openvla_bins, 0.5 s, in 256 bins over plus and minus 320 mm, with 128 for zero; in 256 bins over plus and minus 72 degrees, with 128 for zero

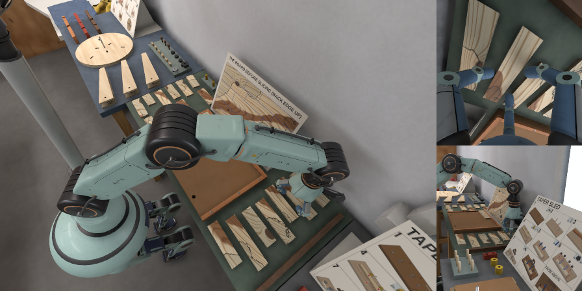R 257 172 687, 1 53 85, -83 48 -28, 58, tips 0 -37 139, 32 18 138, -33 19 139. Base. Camera 693, 0 -54 -84

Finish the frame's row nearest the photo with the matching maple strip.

128 131 132 127 129 127 105 128 128 128 128 128 128 128 128 128 128 128 128
